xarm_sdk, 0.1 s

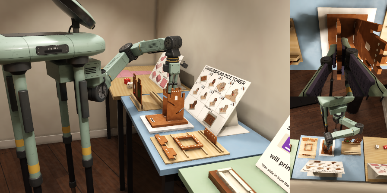R 566 -233 1040, 0 -2 -100, -37 -93 2, 5. Base. Camera -288 -1116 1418, 57 75 -32, 80 -61 1
arm.set_servo_cartesian([565.8, -232.9, 1040.4, 178.8, -0.2, -21.9])
arm.set_gripper_position(39)
base.move(0.0, 0.0, 0.0)

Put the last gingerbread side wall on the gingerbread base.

arm.set_servo_cartesian([565.1, -235.7, 1039.3, 178.5, -0.3, -21.9])
arm.set_gripper_position(1)
base.move(-0.1, 0.0, 0.0)
